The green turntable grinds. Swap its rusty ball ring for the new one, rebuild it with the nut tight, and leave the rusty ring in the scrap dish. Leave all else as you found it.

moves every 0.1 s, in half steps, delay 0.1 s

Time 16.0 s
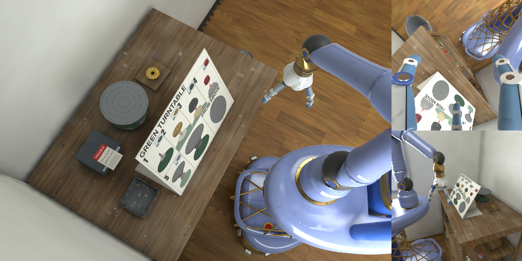C572 R580752366500600500490500401142t500418647i571541647m429541647e610651300

hold
R500494500
R500480500e500482500
R500464500e500464500
R500454500e502456499
R500450500e503458497
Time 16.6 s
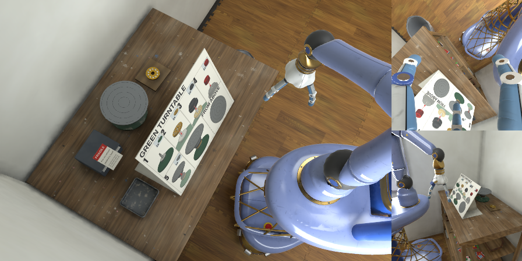C572 R580745366500600500490500401142t500418647i571541647m429541647e611645300

R500454500e502458499
R500464500e497458503
R500480500e494466505
hold
hold
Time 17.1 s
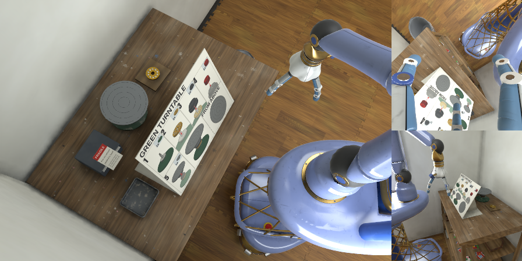C572 R580737366500600500490500401142t500418647i571541647m429541647e610637300

hold
hold
hold
B503500495
B510498483
B519496467
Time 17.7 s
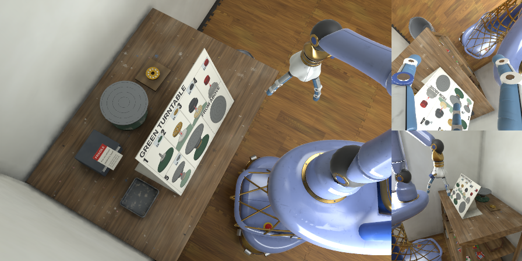C572 R580737366500600500488500401142t500418647i571541647m429541647e609636301

B527494452
B532493442
B536492435
B538491432
B537491434
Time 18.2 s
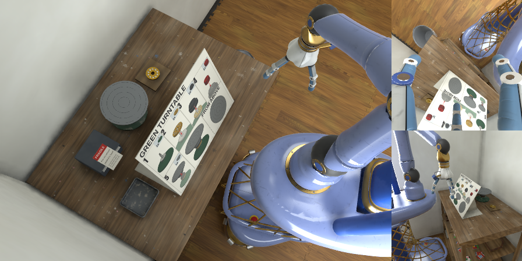C572 R580737380500600500468500405142t500418647i571541647m429541647e593636311

B533493442
B526495455
B518497468
B509498485
hold
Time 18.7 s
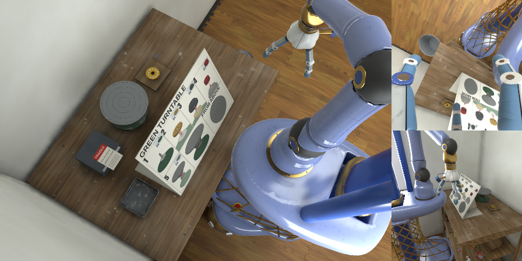C572 R581737392500600500452500412142t500418647i571541647m429541647e584636320

hold
hold
hold
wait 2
Rt500497498i503502498m497502498
Rt500488493i511506494m489506494
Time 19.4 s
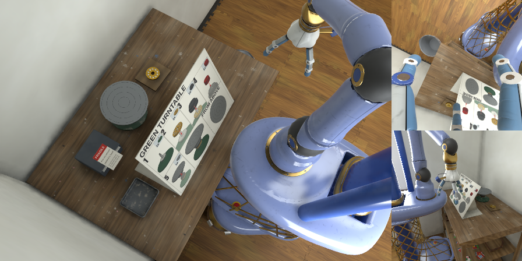C572 R581737392500600500452500412142t500418647i571541647m429541647e584636320

Rt500479486i519511487m481511487
Rt500477483i521512484m479512484
Rt500484487i516509487m484509487
hold
hold
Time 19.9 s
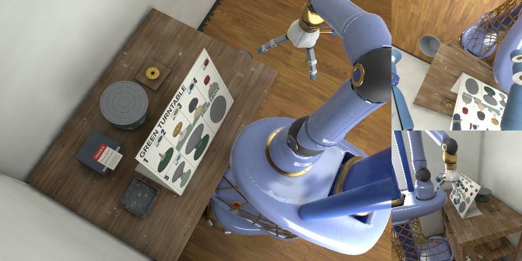C572 R581737392500600500452500412142t500392628i594554631m406554631e584636320

Ri501501499m499501499
Rt500501501i498499501m502499501
R491498500500502500500t500502501i497499502m503499502
R477496501500506500500t500508506i489494509m511494509
R452496502500510500500t500502502i499499501m501499501
R429496501500516500500
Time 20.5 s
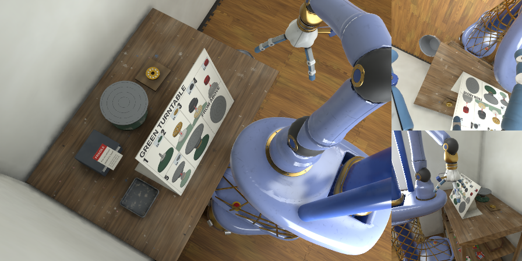C572 R578737392500600500449500414142t500396631i590552634m410552634e584636320

R411492501500520500500t500498498
R402490501499522502500
R398490501499522502500
R395492502499522502500
R394494501501522503500
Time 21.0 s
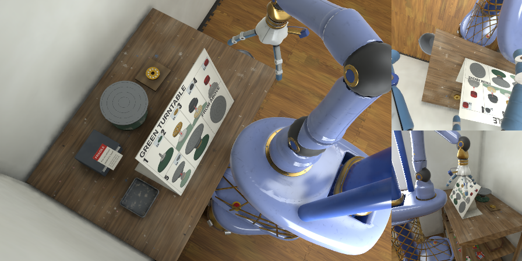C572 R552734392501600500434500425142t500394629i592553631m408553631e578637325

R396494500501522503500
R398494501499522502500
R400494502499522502500
R397494503501522503500
R398494501502524501500
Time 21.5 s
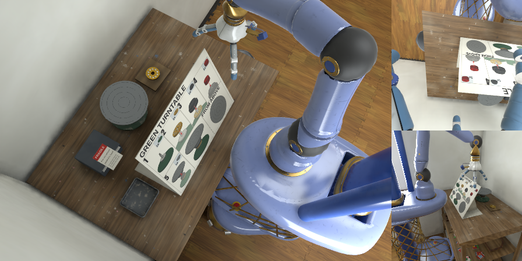C572 R524733392501600500419501441142t500394629i592553631m408553631e568639334

R397494503502524501500
R397494503499522502500
R395494502501522503500
R394494501501522503500
R395496497501524503500
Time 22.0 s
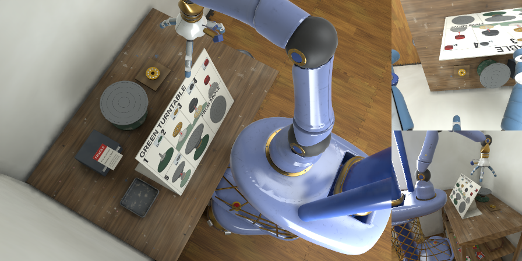C572 R495731392501600500408501461142t500394629i592553631m408553631e552646343

R398502496501530503500
R404514490501536503500
R410528482501544503500
R425540474501550503500
R443550470502550501500
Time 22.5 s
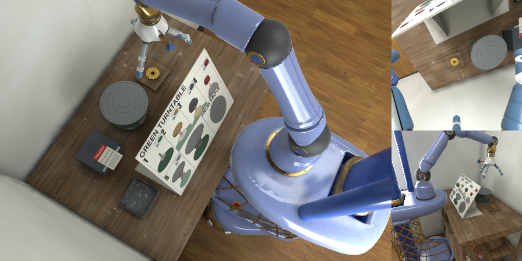C572 R471734390501600500401501490142t500394629i593553631m408553631e537655346

R456556468502550501500
R465558464499552502500
R469558464499552502500
R468558463501550503500
R468558463502550501500
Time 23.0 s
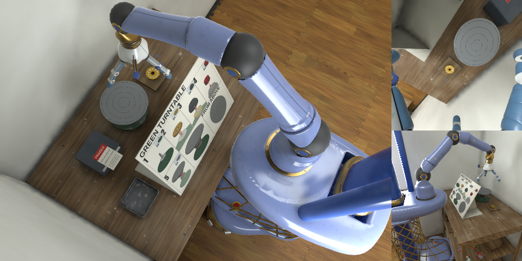C572 R457751379501600500410501543142t500394629i593553631m408553631e524664342

R468556463500550500500
R467558465499550502500
R467560465501552503500
R468556465502550501500
R471550469500544500500
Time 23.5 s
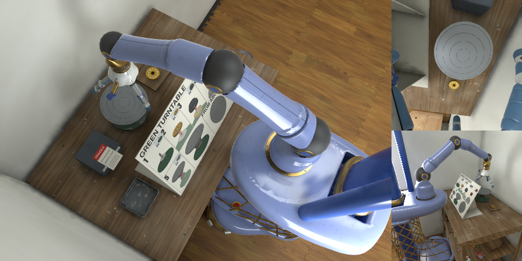C572 R448767369500600500441501580142t500394629i593553631m408553631e514673336

R480536478499532502500
R489522487501518503500
R496510491502508501500
R498504495500504500500
hold
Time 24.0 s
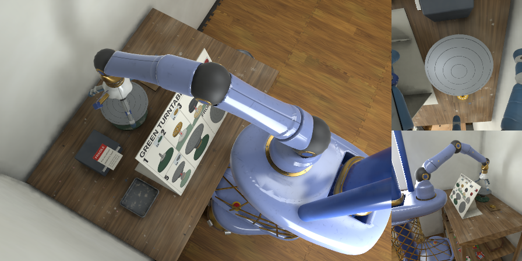C572 R444774364500600500460500591142t500394629i593553631m408553631e511677334

R501500498
hold
hold
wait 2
R497502505
R496508512
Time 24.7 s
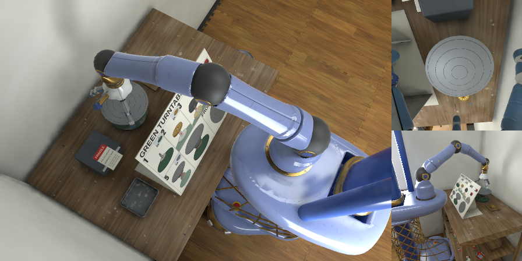C572 R444775364500600500460500592142t500394629i593553631m408553631e511678334

R496526512
R499542506
R500548504
R499544502
R500534500
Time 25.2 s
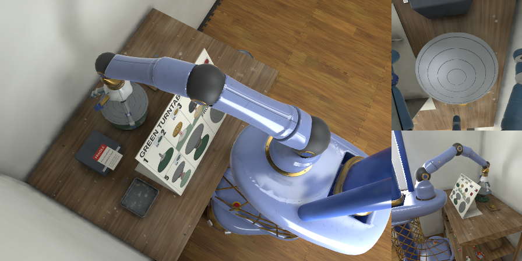C572 R443784366501600500460501592142t500394629i593553631m408553631e508684336

R501522498
R501510498
R500502500
hold
Rt500505505i496498502m504498502
hold
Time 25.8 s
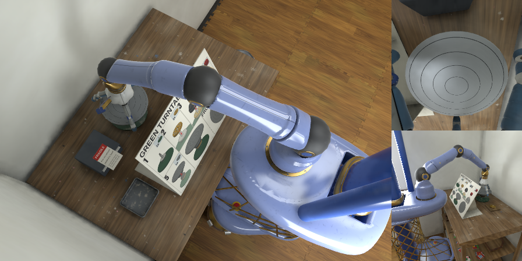C572 R443788366500600500460500592142t500394629i592553631m408553631e507685336

Ri496498502m504498502
Rt500505504i496498503m504498503
Rt500506504i495498503m505498503
Rt500505504i496498503m504498503
Rt500505503i496498503m504498503
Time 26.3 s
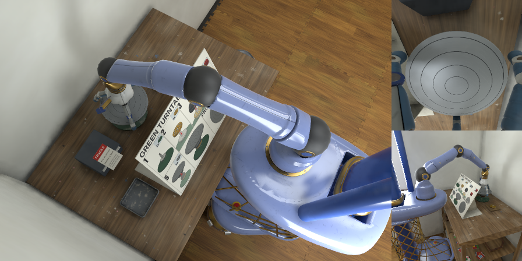C572 R443788366500600500460500592142t500403637i585549636m415549636e507685336

Rt500504503i496498504m504498504
Rt500504503i496498503m504498503
Ri496497504m504497504
Rt500498499i495497504m500499500
Rt500506503i491495505m510494505
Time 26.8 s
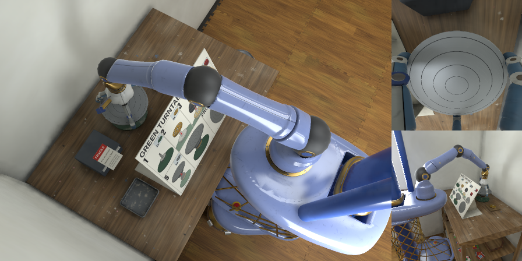C572 R443788366500600500460500592142t500406640i580547641m418547639e507685336

Rt500522508i471483510m530483511
Rt500538510i452472509m550472510
Rt500542509i447469507m555469508
hold
R501498498i448469507
R501488498
R500474500
R502456501
R502452501
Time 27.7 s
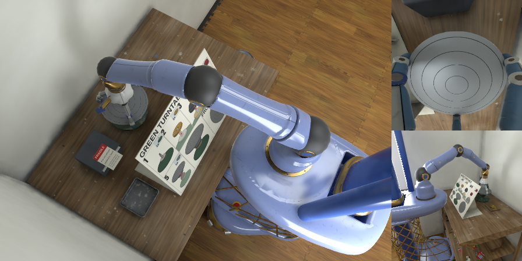C572 R443785366500600500460500592142t500411641i577545641m421545640e508682335

R500458500
R500474500
R500486500
hold
hold
